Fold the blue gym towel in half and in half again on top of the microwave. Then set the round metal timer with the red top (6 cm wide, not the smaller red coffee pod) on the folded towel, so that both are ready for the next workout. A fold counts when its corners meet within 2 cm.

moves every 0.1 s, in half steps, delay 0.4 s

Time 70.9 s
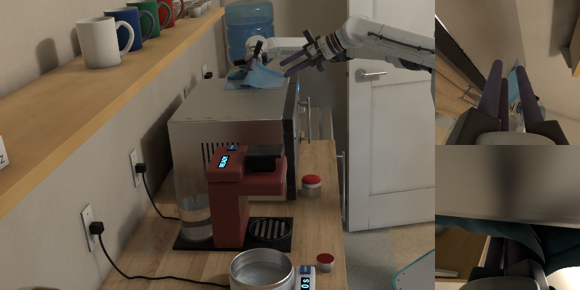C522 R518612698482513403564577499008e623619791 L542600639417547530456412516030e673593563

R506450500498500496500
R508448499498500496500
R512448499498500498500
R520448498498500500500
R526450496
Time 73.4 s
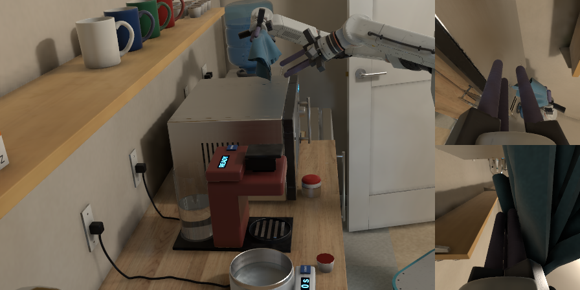C522 R525584698482511402571570495008e622616790 L542600639417547530456412516030e673593563

hold
hold
R536496493 L501498508500504500517
R569496487 L497500516500506500535
R581496486e534544520 L496500520500506502500
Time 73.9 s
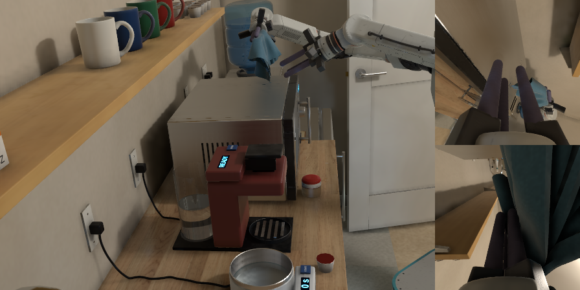C522 R525584698482511402571570495008e622616790 L542600639417547530456412516030e673593563

R581496486e533536518 L496498520500506502533
R579498486e533534516 L496500520500506500500
R577498484 L495502518500504500519
R577498484 L493502519500504500500
R577500486 L495502518500506500500
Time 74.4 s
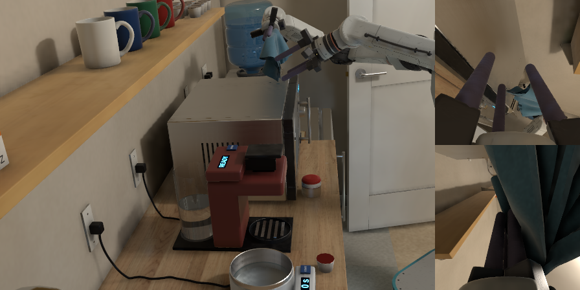C522 R540584695481510402571571494008e629626795 L541600643419547534457412519081e671594566

R573504488 L499500510
R567510487
R553520488
R536530493
R518534497
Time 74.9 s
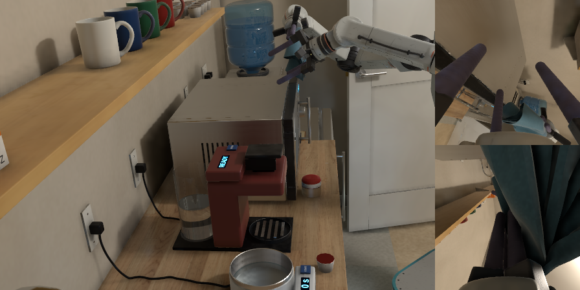C522 R561584691481510402571571494008e638636797 L538601648420547538457412520100e668595569

R504532500
R492528503
R478520504
R468512504 L506496500
R460504507
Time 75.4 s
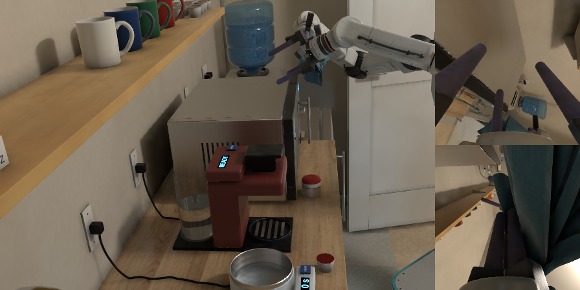C522 R568593690482510402571571494008e645643798 L538601648420547538457412520100e668595570

R459500509
R459498509
R458502507500502500500
R460504507
R462508507
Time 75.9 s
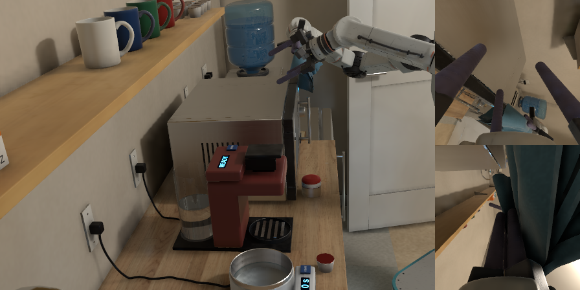C522 R558596691483511402571571495008e641640798 L538601648420547538457412520100e668595569

R464512507
R466516507
R468514506
R466516507
R468514506
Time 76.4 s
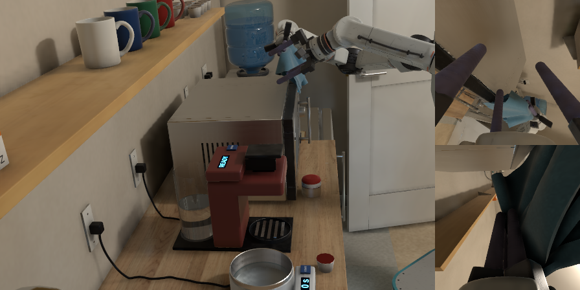C522 R546599694482511402571570495008e636636796 L538601648420547538457412520100e668595569

R482506503
hold
hold
hold
hold
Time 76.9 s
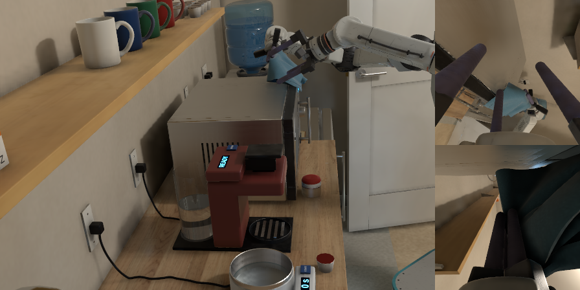C522 R537603695482510402571570495008e632633795 L538601648420547538457412520100e668595569

R504498500
hold
R510500503
R519506509
R525512512
R527514512
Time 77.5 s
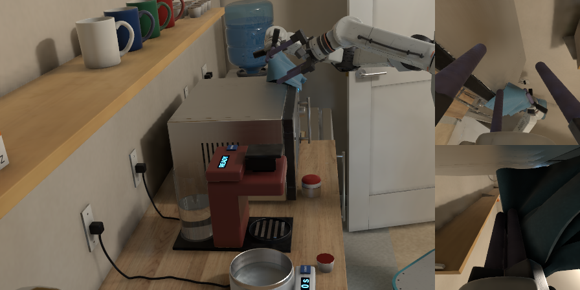C522 R537603695482511402571570494008e633633795 L538601648420547538457412520100e668595569

R527514510
R527516506
R526518504
R524518504
R522518500
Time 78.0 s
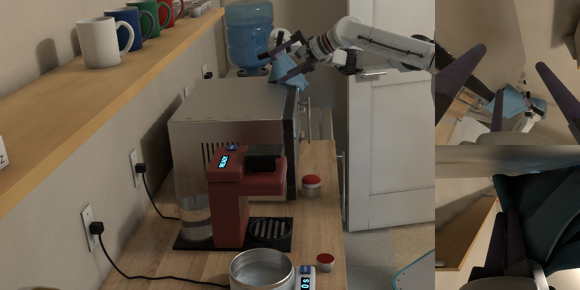C522 R543607698481510402571570494008e638639797 L538601648420547538457412520100e668595569

R516520493e508502503
R509520487
R505518488
R503514490
hold
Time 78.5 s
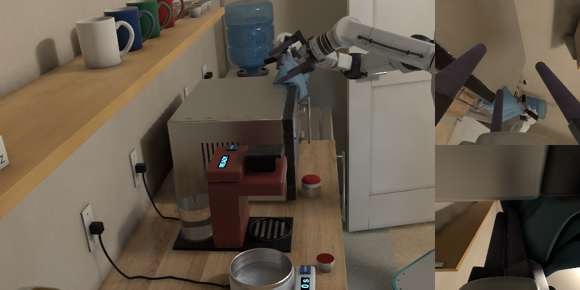C522 R548613699482511402571570494008e643643798 L538601648420547538457412520100e668595569

hold
hold
hold
hold
hold
R490498499
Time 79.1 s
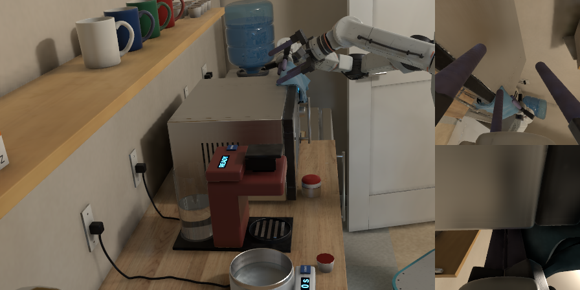C522 R548616697482511402571570494008e644643798 L538601648420547538457412520100e668595569

R478498498
R472498496
R470498498
R468500498
R464500501
R462498501
R462498503
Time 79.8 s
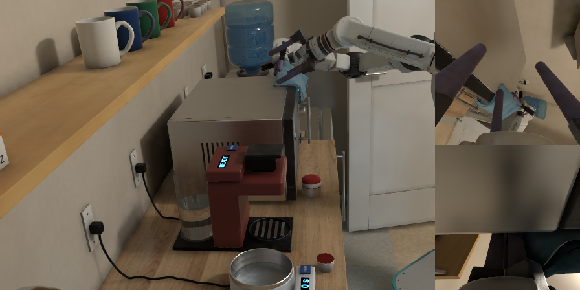C522 R542616696482511402571570495008e639640797 L538601648420547538457412520100e668595569

R460498503
R462498503
R464498503
R468498504
R470500506
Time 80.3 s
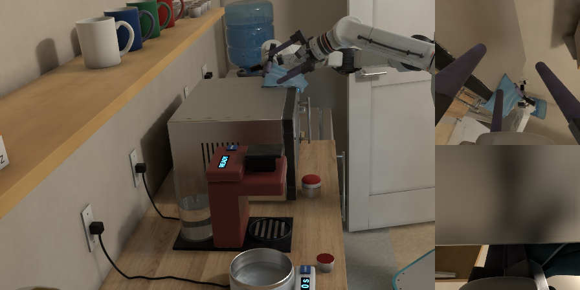C522 R531617697482511402571570495008e631633794 L538601648420547538457412520100e668595569

R472498506
R484496503
hold
hold
hold
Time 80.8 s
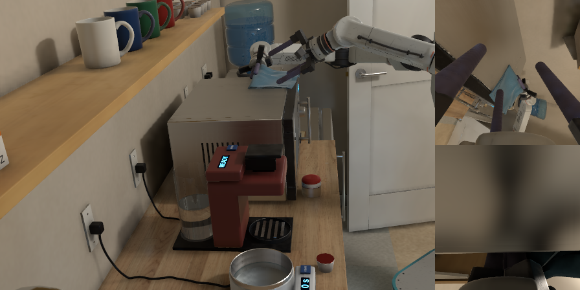C522 R520618698482511402571570495008e624624791 L538601648420547538457412520100e668595569

hold
R504498498
L505504516500502500481
L511514543500504500500
L517520565500506500462
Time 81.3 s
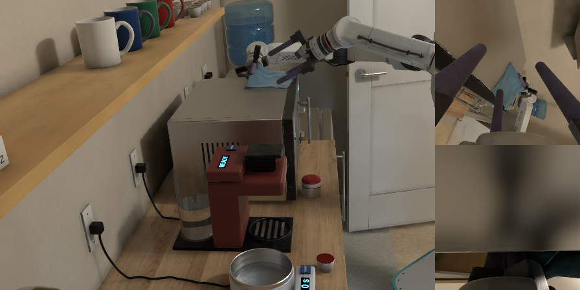C522 R519617698482510402571570494008e624623791 L538601648420547538458412520100e669595569

L519520569500506500500
L519520567500508502481
L519520565500508502500
L516522559500506500491
L514522549500506500500
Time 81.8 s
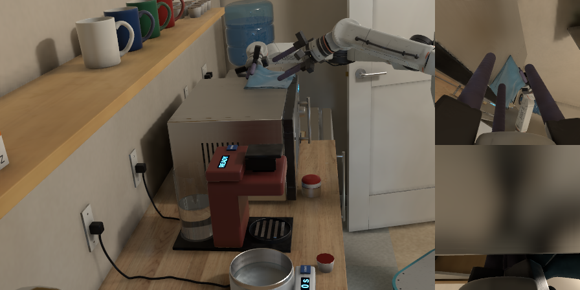C522 R518618698482511402571570494008e623623791 L541605660422547541458412522062e666596573

L511524541502506500496
L509524533502504500500
L508516521500504500500
L507506510
hold
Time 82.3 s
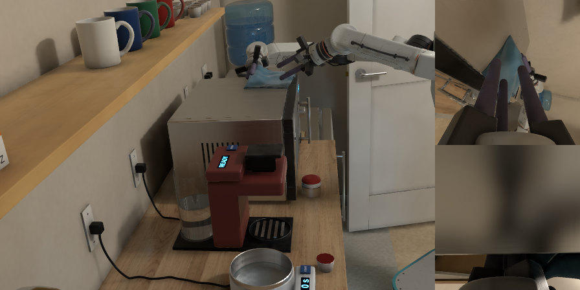C522 R518618698482511402571570494008e623623791 L544612675425547546460412525033e662600579

hold
hold
L495500514500496500500
R504498500 L486502529500492500500
R504500502 L487504535500492502500
L488504529500492502500
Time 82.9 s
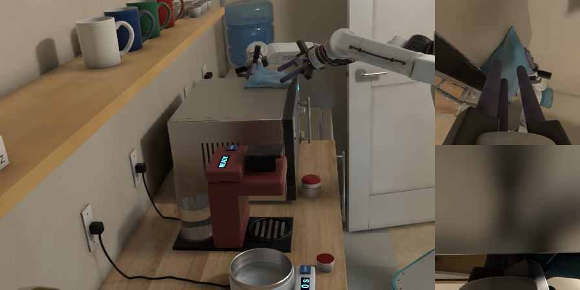C522 R519618698482511402571570494008e623623791 L544615678426547547460412525033e662601580

L493508517500494500500
R506496498500500500510 L500510504
R506494498 L504512498
R504492498500500500522 L504512498
R502490500 L504508500
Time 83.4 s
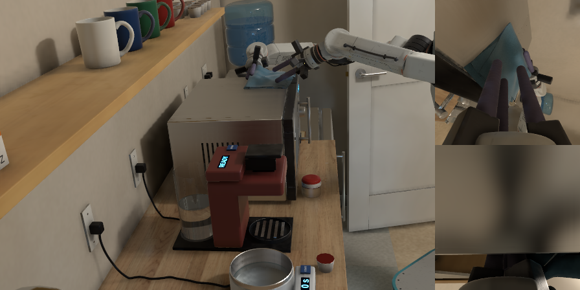C522 R518618698482510402571570494008e623623791 L540617686423547542459412523033e658600589

R500490502500500500506
R498492502
R496494500
R492496501
R486496503
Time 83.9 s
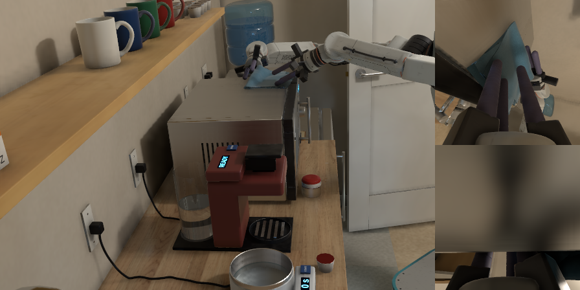C522 R518617698482510402571570494036e623622791 L540619686422547542459412522033e658602589

R480496503
R472498506
R468498506
R466496507
R468496506
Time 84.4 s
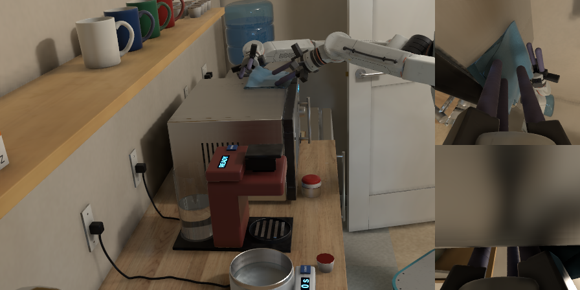C522 R514616699482510402571570494036e620617789 L540619686422547542459412522033e658602589

R470494506
R474488506e467476466
R480474505e476490474
R490472507e485494483
R498482504e489496489
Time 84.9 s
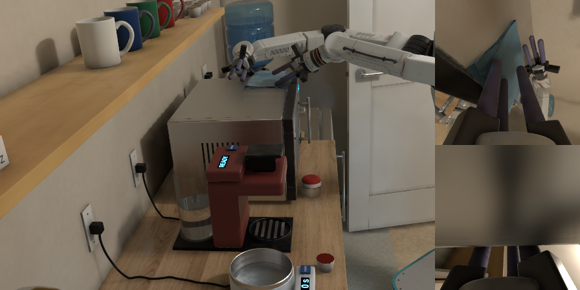C522 R504616701482511402571570495036e612604782 L540619686422547542459412522033e658602589

R504492500
hold
hold
R522486502511498511500
R541476507522496520497
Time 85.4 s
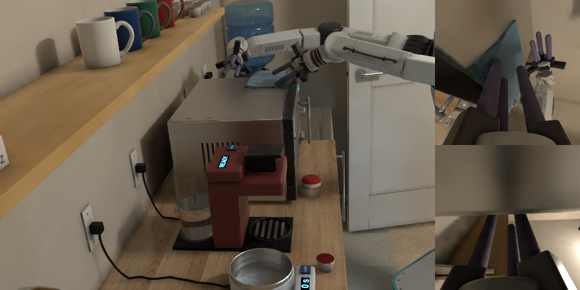C522 R500612702482511402571570494036e610603779 L540619686422547542459412522033e658601589

R549470510526494522500
R549470508526494522500
R547474507526494522500
R549478506526494522500
R556486500526492520500
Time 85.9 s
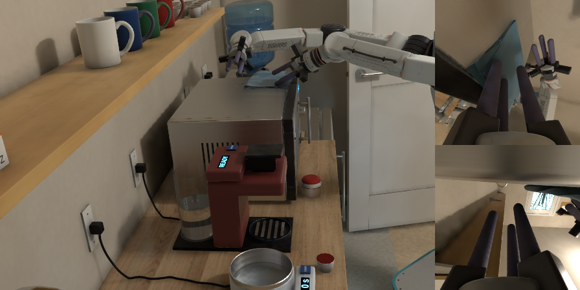C522 R506608704482521404562578506033e614606784 L540619686422547542459412522033e658601589

R564496495527490518500
R568502493529490518500
R570506491529490516497
R571508489527488516500
R571508489527488516500e511508509
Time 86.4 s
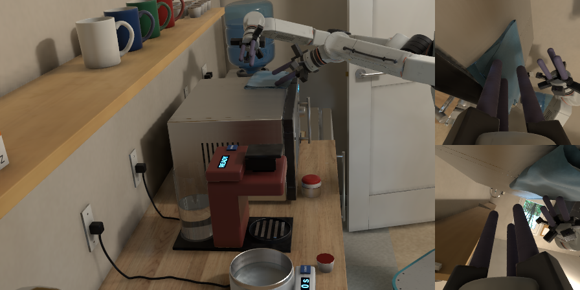C522 R520604704482540410544585529033e620614789 L540619686422547542459412522033e658601589

R569506489529488516500e513502509
R573510488529488518500e511504507
R563512489521492514500
R551520490515494507500
R539526491
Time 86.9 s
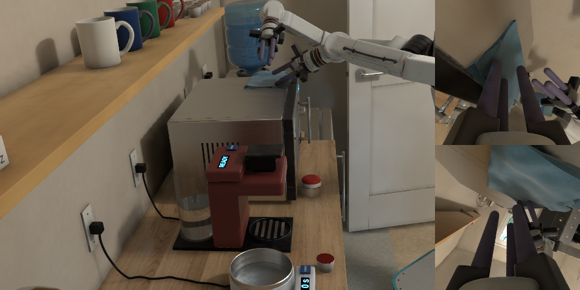C522 R539606702481559422526580554030e624620792 L540619686422547542459412522033e658602589

R529526492502498500500
R518516495
R508504497
hold
hold
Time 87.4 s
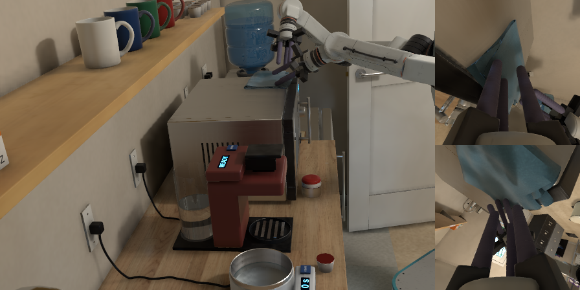C522 R551612700480567428518574564030e628626794 L540619686422547542459412522033e658602589

hold
hold
hold
R502498502
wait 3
R502504502
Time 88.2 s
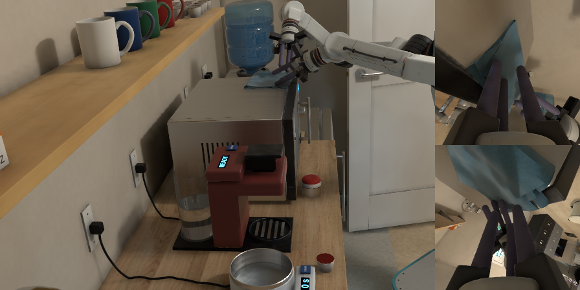C522 R552613699480567428518574564030e628627794 L540619686422547542459412522033e658601589

R500512504
R500516504
R502514504 L504500500
R504510502
R504506500
hold
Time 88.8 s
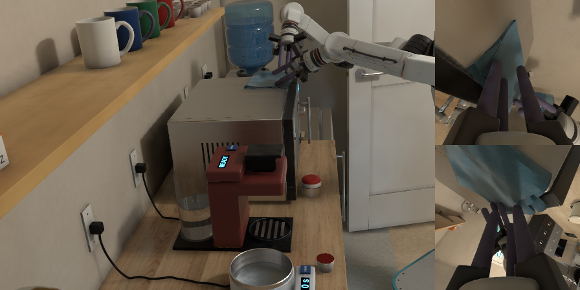C522 R551616700480567428518574564030e629628794 L540619686422547542459412522033e658601589

L504500498500502500500
L504500494500506500500
L505500492500508500500
L505500490500508500500
L505500490500508500500
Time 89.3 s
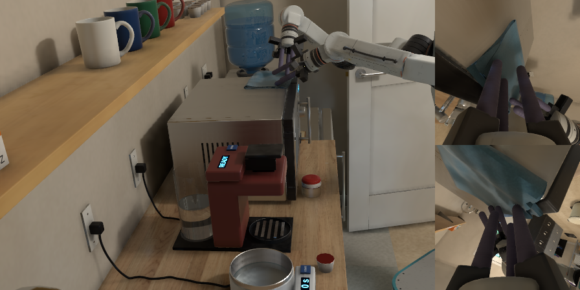C522 R551618701480567428518574564030e630629794 L540619686423547543459412523033e658602589

R502498500 L505500490500508500500
L503500490500508500500
L504500494
hold
hold
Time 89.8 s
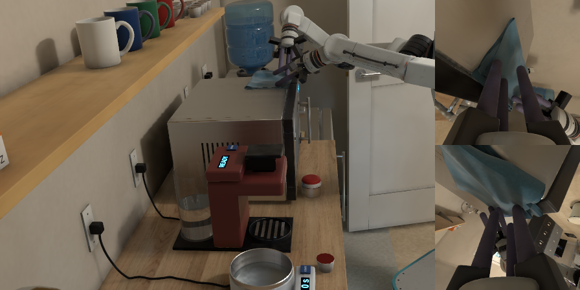C522 R551618701480567428518574564030e630629794 L541619684426547548461411525033e659604586

hold
L504500496498502500500
L503500492
L503500492500504498500
L504500494
R504494500 L504494494500502500500
R504490500 L504486496
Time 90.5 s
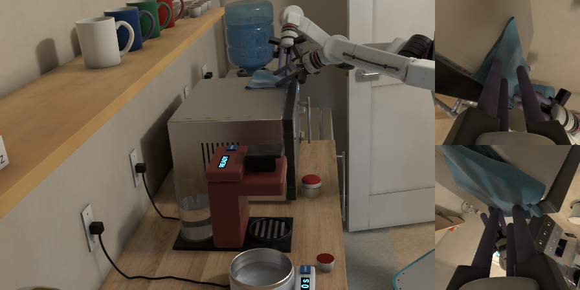C522 R551618701480567428518574564030e630629794 L541619683427547550462411527033e659604585

R504480500 L504478498
R504470500 L506470496500502500507
R504460500 L511464485
R504458498 L514462475
R506472498 L512474479
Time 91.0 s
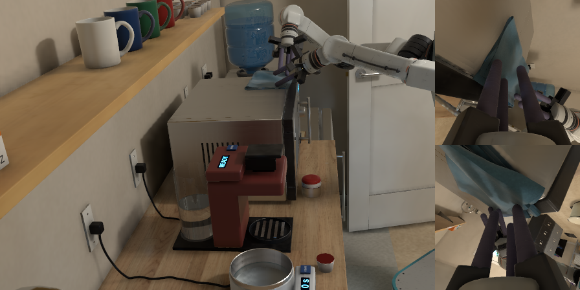C522 R551616701480567428518574564030e629628794 L540618681429547552462412527033e660604584

hold
R502498500
hold
hold
hold
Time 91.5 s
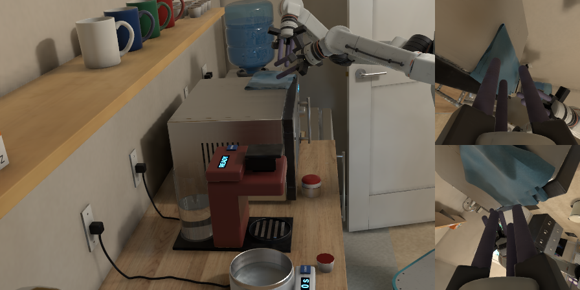C522 R551608700480567428518574565030e627624793 L542610677429547553462412528040e661601581

hold
hold
R523492484504514494506 L524480466500496500500
R544488469507528489512 L545462430500492500500
R555484456509534487500 L553454410500490502500
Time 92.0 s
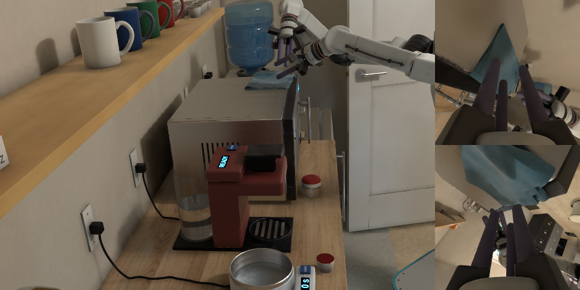C522 R551608701480567428518574564030e627624793 L542610678429547553462412528040e661601581

R553488454509534487506 L551460408500490500500
R545494453509532487500 L543474406500490498500
R540500449509532485506 L535484405500490500500
R538504441509534485500 L533488403500490500500
R539506431509534487506 L537488401498490498500
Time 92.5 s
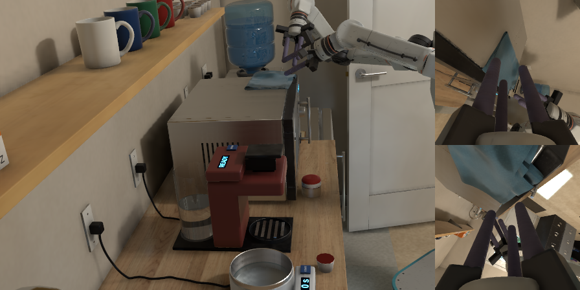C522 R560606693472572437537569562047e625621793 L551603663426546548461411525040e670597566

R541508427507532487500 L538486399498492498500
R541508427507532485507 L537486401500492500500
R536510425507532485500 L535486403500490500500
R532516425507532487505 L535486403500490500500
R522530424507532487500e460426419 L535488401500490500500
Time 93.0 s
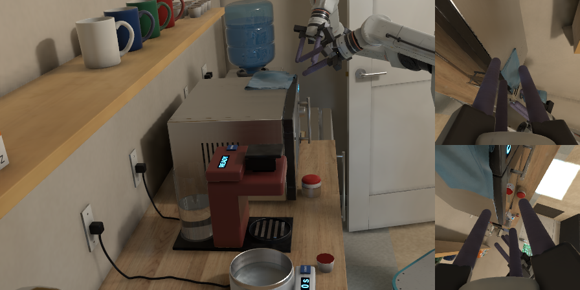C522 R570608677464581454564557552060e617603786 L560599636421547540458412522040e686596549

R512542423507532487503 L535490401500490498500
R500556422507530487500 L535488401500490498500
R490564425507528487503 L537486403500492500500
R487568429505528490500 L535486403500492500500
R487568429505528490504 L535488403500490500500
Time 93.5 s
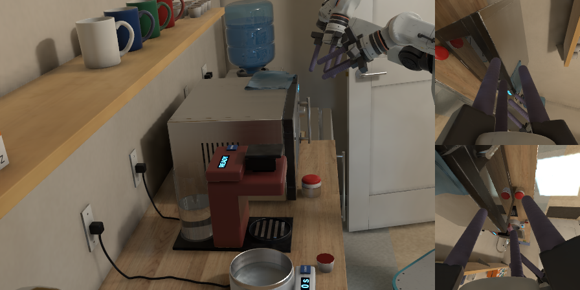C522 R578614656464589473584544532075e607580765 L569596608418546533457411517040e702597537

R487570429505526490500 L537488403500490500500
R485570429505526490504 L537486403500490500500
R485570429505526490500 L535486403500490498500
R483570431505526490500 L533486403498490498500
R478572442503522492500 L535488403498490500500
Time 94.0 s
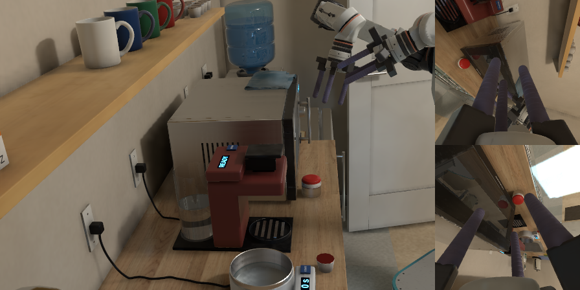C522 R574633635469595490594532509082e597573737 L579593581415546526455411513040e719599529

R472572452502516496500 L533488411500492500500
R465572465500512498500 L520492448500494500500
R460572475500508498500
R456572481498504498500 L498498506
R459568485498502500500
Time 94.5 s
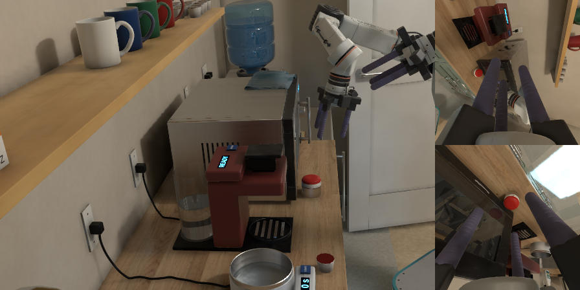C522 R569653616477597502597523488086e592579711 L588590553413547517454412509040e733600526

R475540492
R492510499498500500500 L504498502
hold
hold
hold
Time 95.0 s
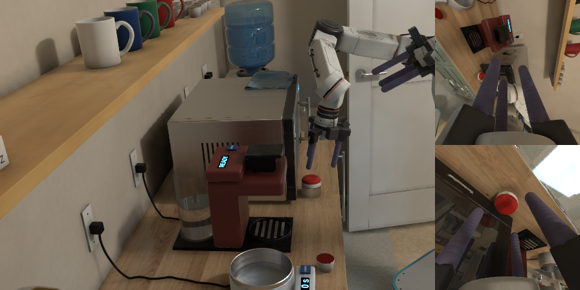C522 R560673608480598505596521482086e589590701 L589589549413547516454412509040e733600526

hold
R498498504 L498500504
R496498504 L496498506
R498498504 L498498506
hold
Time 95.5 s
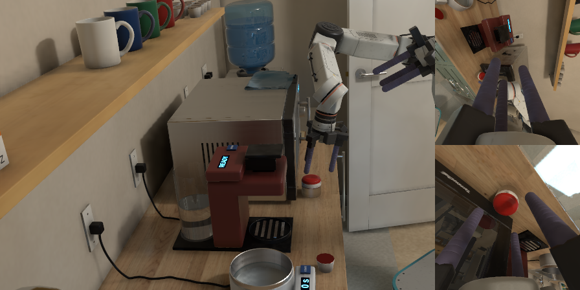C522 R559673608480598504596521482086e589590701 L590589549413547516454412509040e734600526

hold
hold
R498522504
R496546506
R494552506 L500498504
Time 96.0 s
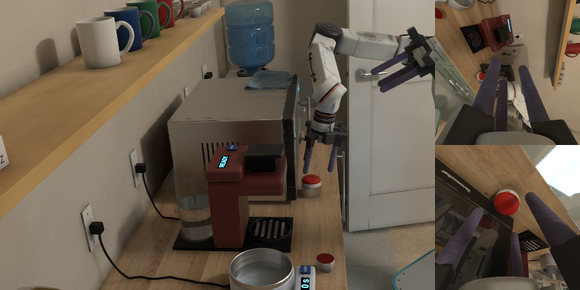C522 R558673609480598504596521482086e589590702 L589589549413547516454412509040e733600526

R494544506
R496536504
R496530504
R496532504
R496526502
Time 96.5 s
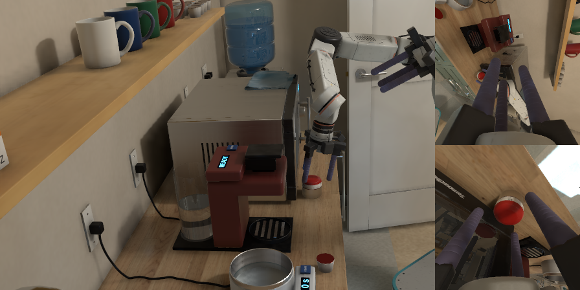C522 R557684609480598504596521482086e588596701 L589590549413547516454412509040e733600526

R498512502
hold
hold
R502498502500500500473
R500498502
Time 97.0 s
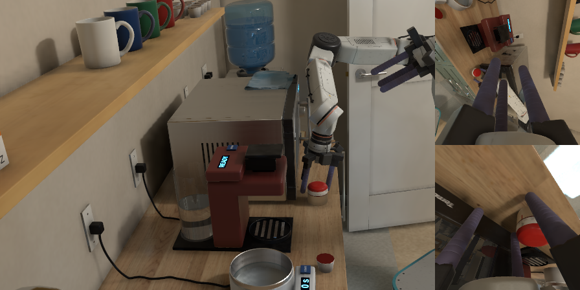C522 R556691610480598504596521482086e587600700 L589589549413547516454412509040e733600526

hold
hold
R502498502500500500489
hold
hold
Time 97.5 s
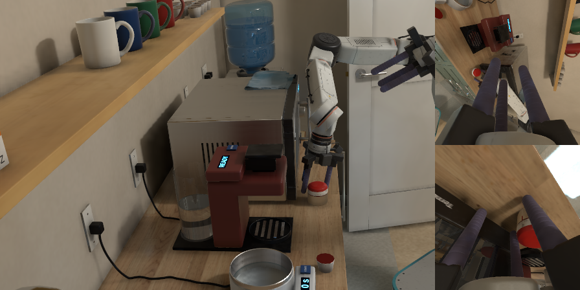C522 R556691610480598504596521482059e587600700 L589589549413547516454412509040e733600526

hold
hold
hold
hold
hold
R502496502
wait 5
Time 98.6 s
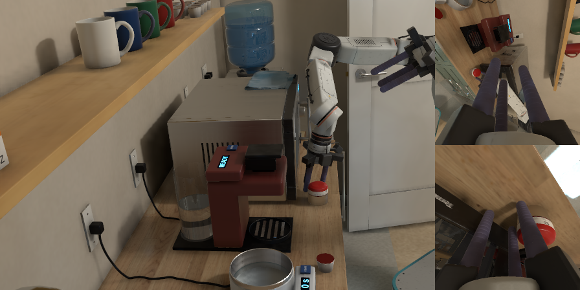C522 R556691610480598504596521482048e587600700 L589589549413547516454412509040e733600526

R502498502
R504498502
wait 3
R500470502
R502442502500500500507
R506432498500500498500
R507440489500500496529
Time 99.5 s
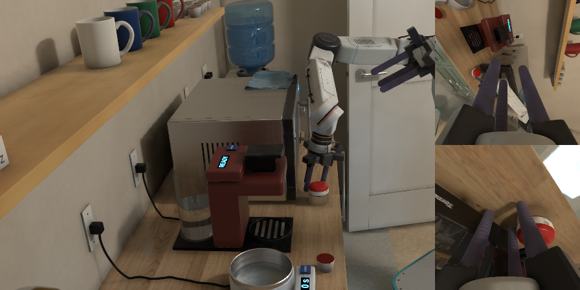C522 R556691610480598504596521482048e587599700 L589589549413547516454412509040e733600526

R512452473497500492500
R519468458497500486518
R518490452499500486500
R519506454499500488500
R514506473
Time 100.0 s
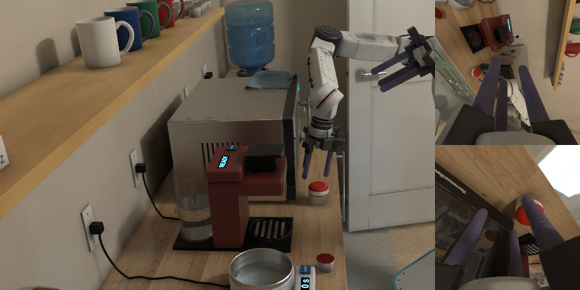C522 R558676606483599503597517482078e589593699 L589589549413547516454412509040e733600526

hold
hold
hold
hold
hold
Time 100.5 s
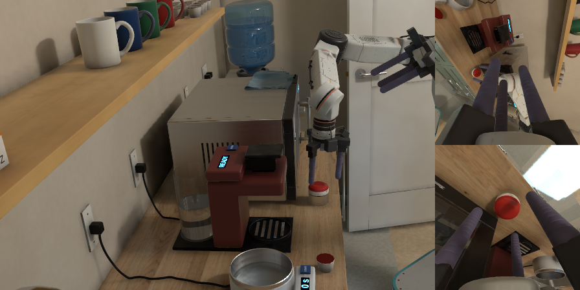C522 R562675597491600502598509482090e591595690 L589590549413547516454412508040e733600526

R500500502
R498500502
hold
hold
hold
